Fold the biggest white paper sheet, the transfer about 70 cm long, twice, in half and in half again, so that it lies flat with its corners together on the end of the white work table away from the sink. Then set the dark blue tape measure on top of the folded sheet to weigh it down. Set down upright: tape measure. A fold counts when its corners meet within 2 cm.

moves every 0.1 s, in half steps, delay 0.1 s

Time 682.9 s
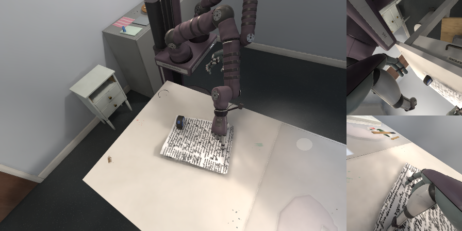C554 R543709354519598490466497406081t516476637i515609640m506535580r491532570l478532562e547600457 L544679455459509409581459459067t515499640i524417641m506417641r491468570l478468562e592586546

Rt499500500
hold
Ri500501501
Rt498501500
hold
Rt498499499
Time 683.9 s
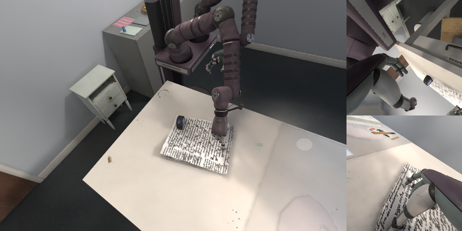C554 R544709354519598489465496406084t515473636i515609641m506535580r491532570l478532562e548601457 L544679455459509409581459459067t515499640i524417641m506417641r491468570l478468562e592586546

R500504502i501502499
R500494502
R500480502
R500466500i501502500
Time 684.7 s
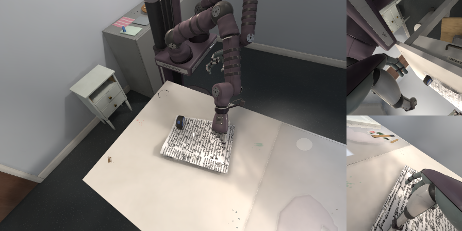C554 R544701353519598490466497406083t514474637i516610640m506535580r491532570l478532562e546597459 L544679455459509409581459459067t515499640i524417641m506417641r491468570l478468562e592586546

R497440506
R497442510
R497446510
R497454512
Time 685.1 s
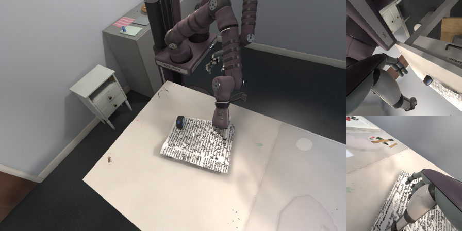C554 R544691354519598490466497406082t515476637i515610640m506535580r491532570l478532562e543591463 L544679455459509409581459459067t515499640i524417641m506417641r491468570l478468562e592586546

R497464510
R497478508
hold
hold
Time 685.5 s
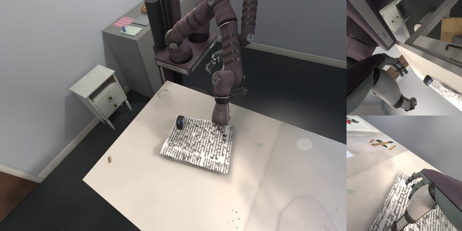C554 R543685355519598490466497406082t515475637i515610640m506535580r491532570l478532562e541587466 L544679455459509409581459459067t515499640i524417641m506417641r491468570l478468562e592586546

hold
hold
hold
hold
Rt501500500
hold
hold
Rt501500500
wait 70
R490498499498492502500
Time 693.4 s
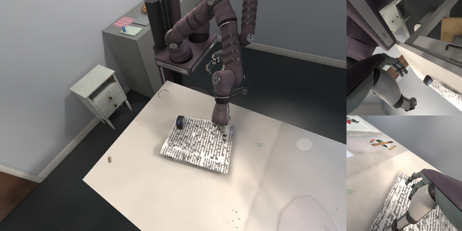C554 R543686355519598490466497406082t517476637i515610640m506535580r491532570l478532562e541587466 L544679455459509409581459459067t515499640i524417641m506417641r491468570l478468562e592586546

R482496496498486504500
R473496493497480506500
R469496492497476506500
R463498491497474506500
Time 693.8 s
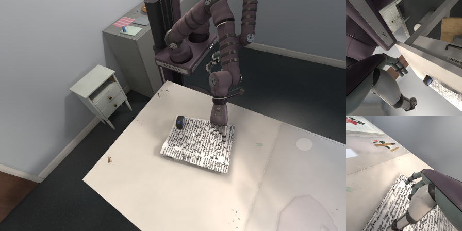C554 R540685354517598490474495404082t517476637i515610640m506535580r491532570l478532562e538585464 L544679455459509409581459459067t515499640i524417641m506417641r491468570l478468562e592586546

R459496489497470506500
R455498486495468505500
R453498486495466505500
R453500486495466507500
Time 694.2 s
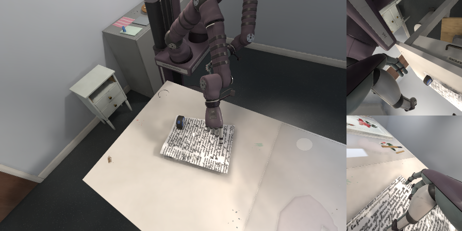C554 R533686352515598492493493401082t517476637i515610640m506535580r491532570l478532562e526580457 L544679455459509409581459459067t515499640i524417641m506417641r491468570l478468562e592586546

R451498486497464508500
R449500486497462508500
R448498483495462507500
R451494486495464507500
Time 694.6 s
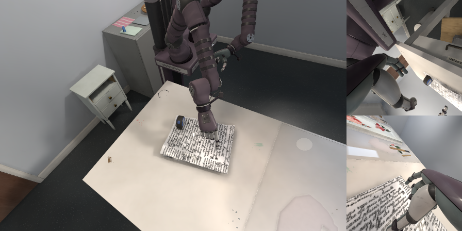C554 R524686349512599493515491402082t517476637i515610640m506535580r491532570l478532562e508576450 L544679455459509409581459459067t515499640i524417641m506417641r491468570l478468562e592586546

R457494489495468505500
R463494491495470505500
R463494489495472505500
R465496490497472506500
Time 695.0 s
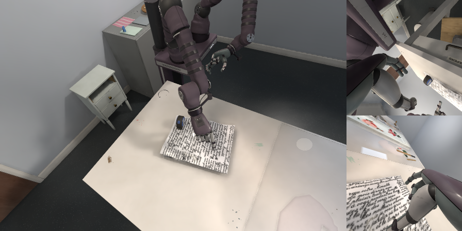C554 R516686346509599492535490407082t517476637i515610640m506535580r491532570l478532562e489576445 L544679455459509409581459459067t515499640i524417641m506417641r491468570l478468562e592586546

R463496489498472504500e416522482
R461498489498470504500
R459498489495468505500
R453504488497466508500
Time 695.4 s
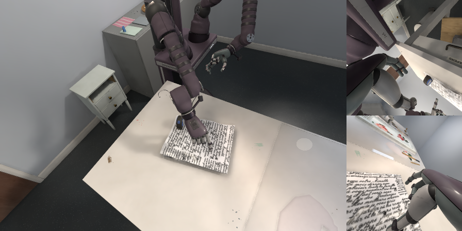C554 R510686343506599492552490415082t517476637i515610640m506535580r491532570l478532562e474579442 L544679455459509409581459459067t515499640i524417641m506417641r491468570l478468562e592586546

R452508484495462507500
R450512484497462506500
R450512484495462505500
R449512486495464507500
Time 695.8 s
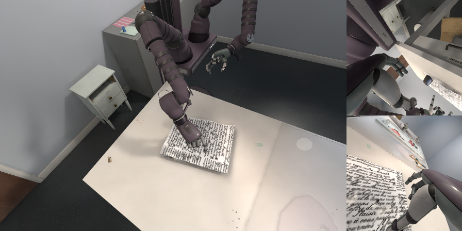C554 R501688340503599491570491429082t517476637i515610640m506535580r491532570l478532562e461586438 L544679455459509409581459459067t515499640i524417641m506417641r491468570l478468562e592586546

R451512488495464507500
R453514488497466508500
R455514490497468506500
R459516489497470506500
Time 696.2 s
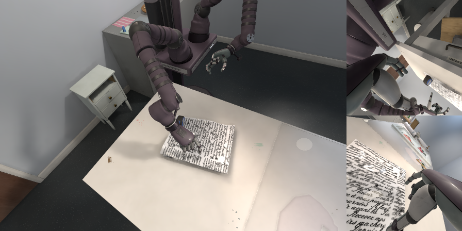C554 R492691337501599488584493446082t517476637i515610640m506535580r491532570l478532562e452594435 L544679455459509409581459459067t515499640i524417641m506417641r491468570l478468562e592586546

R463514489497472506500
R467512490497476506500
R470510494497478506500
R478506497498484504500
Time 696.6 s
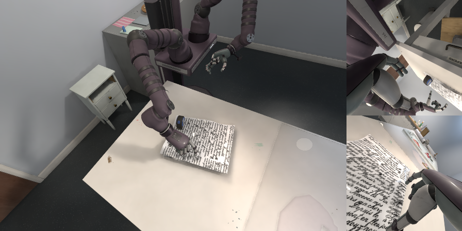C554 R485694334499599486593496463082t517476637i515610640m506535580r491532570l478532562e446603432 L544679455459509409581459459067t515499640i524417641m506417641r491468570l478468562e592586546

hold
hold
hold
hold
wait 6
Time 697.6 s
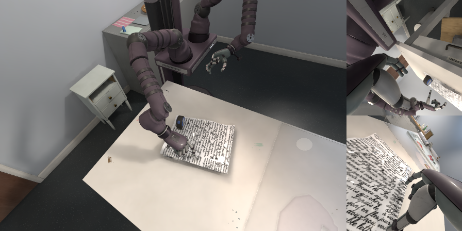C554 R484694334499599486594496466082t517476637i515610640m506535580r491532570l478532562e446604432 L544679455459509409581459459067t515499640i524417641m506417641r491468570l478468562e592586546

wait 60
R498504502
R498512502
R496522501
R496526501
R496530501
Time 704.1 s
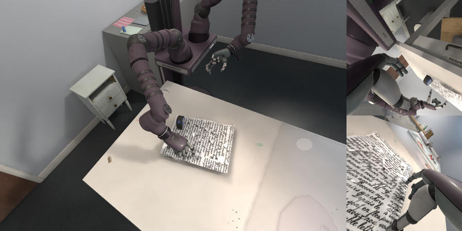C554 R484697334499599486594496466082t517476637i515610640m506535580r491532570l478532562e445605431 L544679455459509409581459459067t515499640i524417641m506417641r491468570l478468562e592586546

R496532501
R496534500
R496534498
R498534498
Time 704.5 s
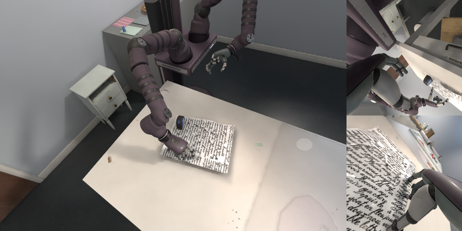C554 R483704333499599486594496466082t517476637i515610640m506535580r491532570l478532562e445610429 L544679455459509409581459459067t515499640i524417641m506417641r491468570l478468562e592586546

R498530500
R500526502
R500520502
R500512502
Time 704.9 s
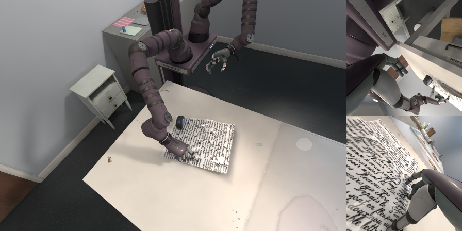C554 R483709333499599486594496466082t517475637i515610640m506535580r491532570l478532562e445613428 L544679455459509409581459459067t515499640i524417641m506417641r491468570l478468562e592586546

Ri499499501
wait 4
Rt502501500
Rt503500500
hold
Rt503501501
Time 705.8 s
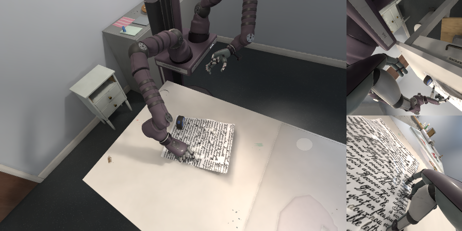C554 R483709333499599486594496467082t517475636i515609641m506535580r491532570l478532562e445613427 L544679455459509409581459459067t515499640i524417641m506417641r491468570l478468562e592586546

hold
Ri500500499
R498502504t501502500
R498492504t500502500
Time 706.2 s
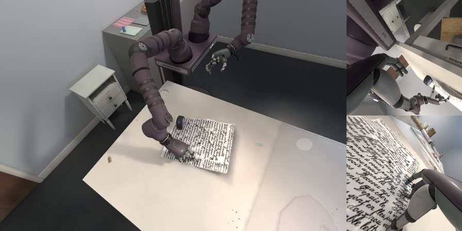C554 R483709333499599486594496467082t518475637i515609640m506535580r491532570l478532562e445613427 L544679455459509409581459459067t515499640i524417641m506417641r491468570l478468562e592586546

R498480504t501501500i499501500
R498468502t503501501
R498462502
R500460502t499499500
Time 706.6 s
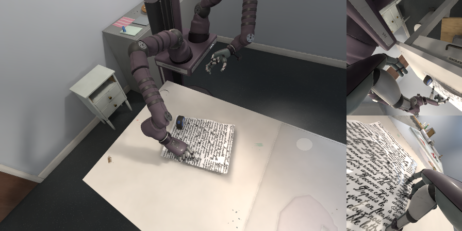C554 R483706333499599486594496466081t519476637i514610640m506535580r491532570l478532562e445612428 L544679455459509409581459459067t515499640i524417641m506417641r491468570l478468562e592586546

R500464504t497499500i500499501
R500466504t496499500i501499501
R493462505t497500500
R487454504
